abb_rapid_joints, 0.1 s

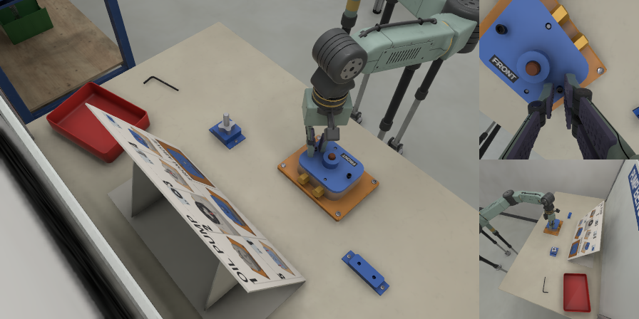R joints -69 99 79 79 -97 -102 117, 738 277 74, 0 0 -100, 78 -63 0, 13. Torso joints 617. Base. Camera 1191 578 766, -36 -45 -82, -78 63 -1
MoveAbsJ [-68.5,99.0,79.0,79.0,-97.1,-102.5,116.9], vmax, fine, tool0;
g_MoveTo 13.0;
Set_torso [617.3];
Set_base [0.0,0.0,0.0];

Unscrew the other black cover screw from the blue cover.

MoveAbsJ [-68.3,98.0,77.8,79.0,-95.8,-103.3,146.3], vmax, fine, tool0;
